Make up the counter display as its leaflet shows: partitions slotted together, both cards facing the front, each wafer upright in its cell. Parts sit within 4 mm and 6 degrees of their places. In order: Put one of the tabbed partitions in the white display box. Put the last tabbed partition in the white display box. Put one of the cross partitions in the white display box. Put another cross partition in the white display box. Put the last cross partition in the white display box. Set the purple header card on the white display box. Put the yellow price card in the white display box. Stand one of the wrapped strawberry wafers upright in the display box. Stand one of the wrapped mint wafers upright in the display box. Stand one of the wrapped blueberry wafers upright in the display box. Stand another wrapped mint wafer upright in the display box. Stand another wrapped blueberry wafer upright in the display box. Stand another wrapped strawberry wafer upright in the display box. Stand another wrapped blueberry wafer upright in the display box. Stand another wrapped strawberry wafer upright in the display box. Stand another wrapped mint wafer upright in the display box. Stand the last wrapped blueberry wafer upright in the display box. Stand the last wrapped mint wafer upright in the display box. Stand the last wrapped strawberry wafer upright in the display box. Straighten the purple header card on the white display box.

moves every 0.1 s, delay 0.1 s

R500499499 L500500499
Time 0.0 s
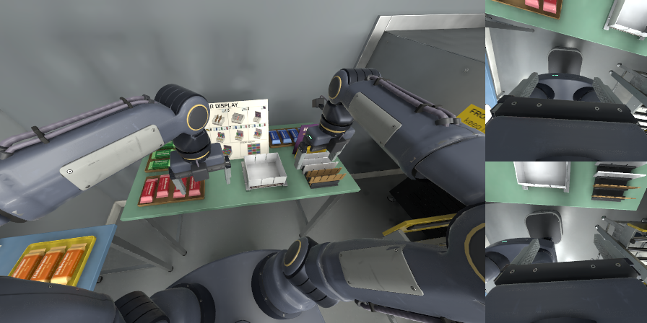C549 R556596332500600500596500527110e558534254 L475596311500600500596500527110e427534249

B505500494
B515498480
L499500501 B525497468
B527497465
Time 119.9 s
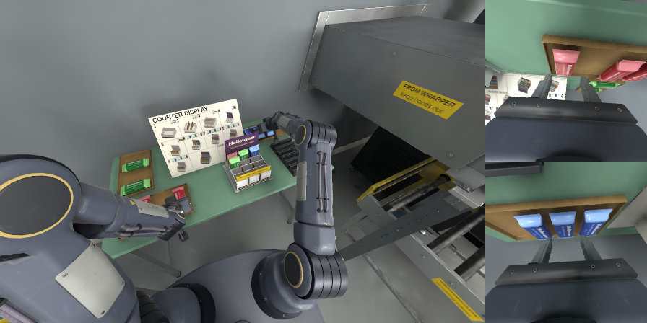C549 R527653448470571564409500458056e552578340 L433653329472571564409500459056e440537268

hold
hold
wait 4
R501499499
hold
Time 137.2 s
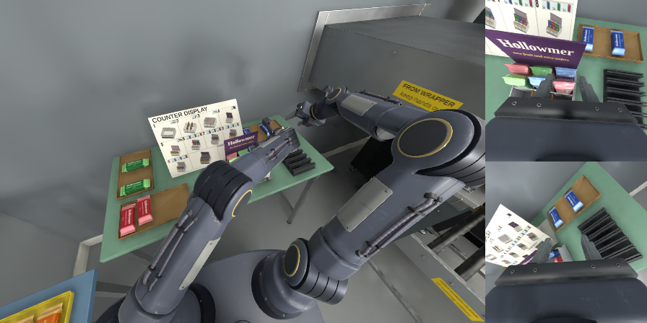C549 R554608403464572559587549493058e573542292 L517631388466571562589502546052e490569291

R480519515486524521500 L488485496
R480519515486524520500 L476486493
R481518515487523520500 L464482490
R480519515486524521500 L454478487501501499500
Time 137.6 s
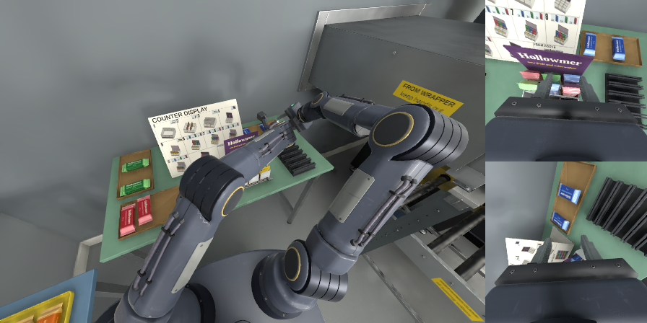C549 R546617410462573557558567453058e571546302 L510624386466570562589502546052e486563289

R480518515486524520500 L450477486
R480519516487525520500 L448474486e461470483
R480519516487525519500 L449473486
R480520516487525519500 L450471487
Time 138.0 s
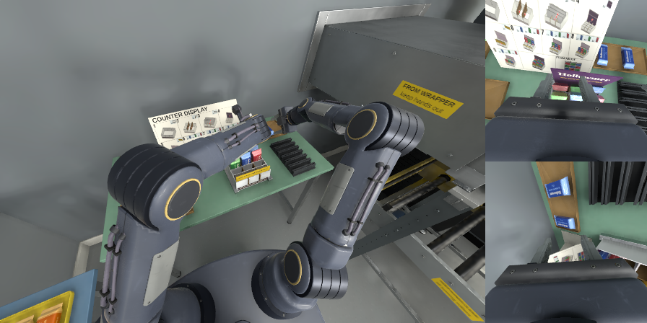C549 R538626418460573556513565425058e566550312 L488613380467570563589501545052e471548280

R480519516487525519500 L452468487500500499500
R479520517487526519500 L455463488
R477520518488526519500 L461457489
R478520517489525519500 L469453492
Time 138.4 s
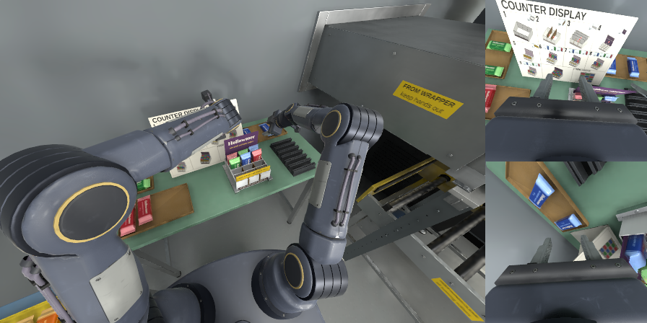C549 R529635426461573556466546418058e558556322 L468599376469571563590500545052e455539271

R478522518488526520500 L476447494500499501500
R477522519489526519500 L480449495
R476522519490526519500 L480457496499499501500
R477519517491524517500 L482470496
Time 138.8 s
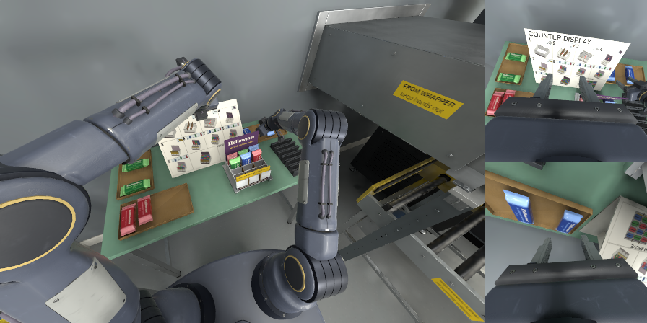C549 R519645435462572559427516434058e548563331 L458577374467571563589501545052e446536265

R479517515492521515500 L487480497500499501500
R485512511495515511500 L493490497
R491508507497510507500 L497495498
R495503503499505503500
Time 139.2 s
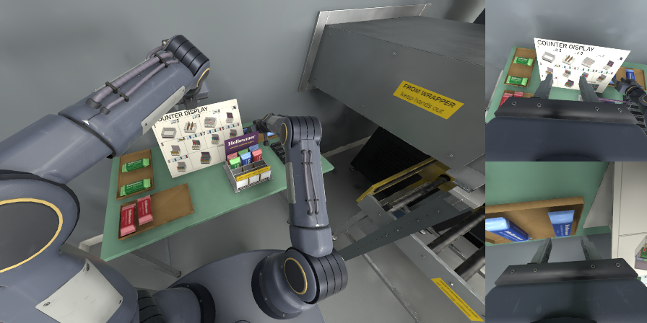C549 R511652441464571561410493456058e539571336 L453570373466571562589502546052e444536263

hold
hold
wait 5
R501499499
hold
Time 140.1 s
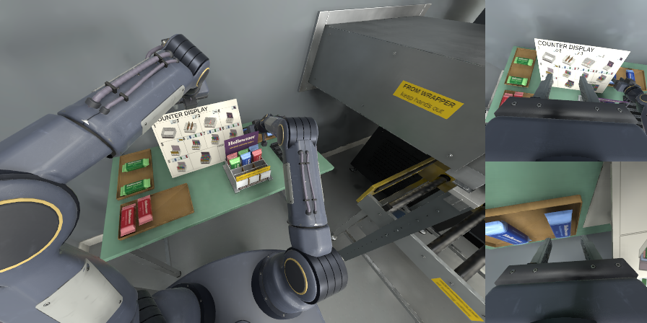C549 R510653442465570562409491459058e537572337 L453570373466570562589502546052e444536263

hold
hold
R502507499500498501500
R504516500500495501500
R504520500500496501500
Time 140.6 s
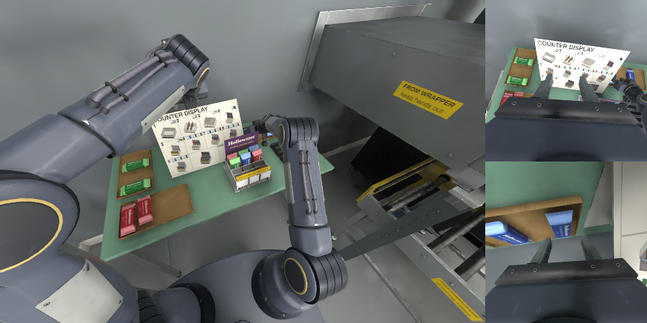C549 R511653442465570562410491458058e538573338 L453570373466570562589502546052e444536264

R502520499500498501500
R501518499500499500500
R500513499501499500484
R499507498
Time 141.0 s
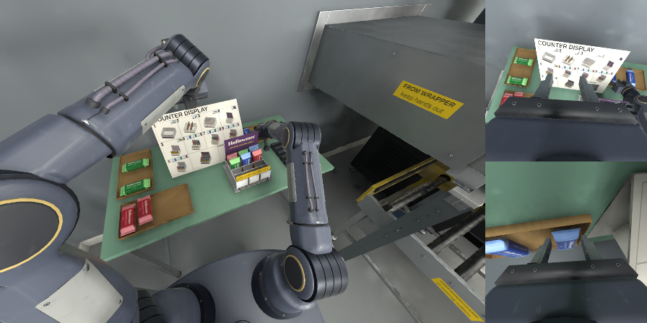C549 R513663442461570560412490454058e542580341 L453570373466570562589502546052e444536263

R500502498500500500500
hold
hold
hold
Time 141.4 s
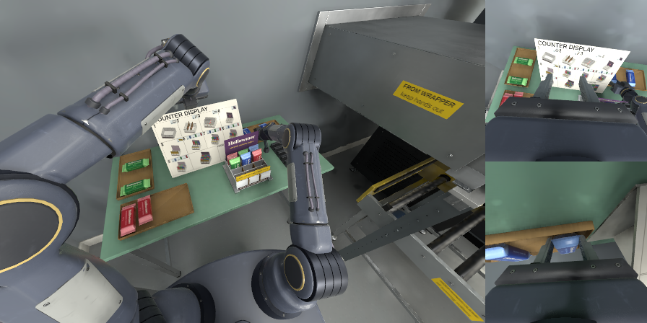C549 R512665442460570560412490453049e543581342 L453570373466570562589502546052e444536263

R500496499
R500483499
R500469498501500499490
R504466495503496495500
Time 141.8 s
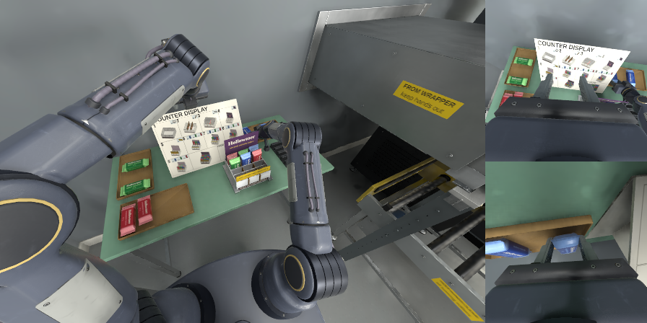C549 R512663442460570560412490453049e543579341 L453570373466571562589502546052e444536263

R509469491505490491500
R516464485508483485500
R520456481511479481500
R521451478512477479500
